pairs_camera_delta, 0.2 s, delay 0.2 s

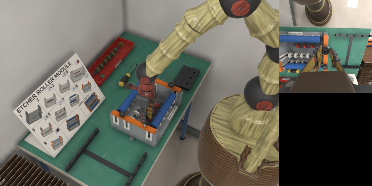R 26 105 1288, 0 64 77, -43 69 -58, 27. Base. Camera 1232, 0 -65 -76

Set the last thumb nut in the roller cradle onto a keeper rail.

position x=-2 y=+19 z=+21 rotation rx=+0.0 ry=-0.2 rz=+0.2 grip=-9 | base forward=+0 left=+0 turn_left=+0.0
